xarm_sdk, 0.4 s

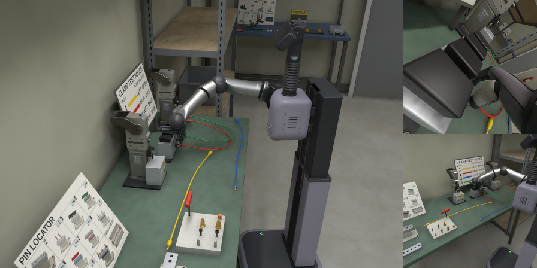R 549 -112 904, 1 0 -100, -23 -97 0, 24, tips 12 21 104, 20 57 105, 5 58 105, -8 34 55. Base. Camera 548 1599 1893, -6 -88 -48, -100 6 1
arm.set_servo_cartesian([548.5, -112.3, 904.5, -180.0, -0.5, -13.5])
arm.set_gripper_position(255)
arm.move_thumb(12.3, 20.8, 104.4)
arm.move_index(20.4, 57.4, 105.2)
arm.move_middle(5.3, 57.7, 105.2)
arm.move_ring(-8.4, 33.5, 54.7)
base.move(0.0, 0.0, 0.0)

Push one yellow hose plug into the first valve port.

arm.set_servo_cartesian([528.7, -108.4, 954.1, -180.0, -16.3, -12.9])
arm.set_gripper_position(250)
arm.move_thumb(12.5, 20.8, 104.5)
arm.move_index(20.3, 58.2, 105.2)
arm.move_middle(5.5, 57.9, 105.0)
arm.move_ring(-8.4, 33.6, 55.4)
base.move(0.2, 0.1, 0.0)
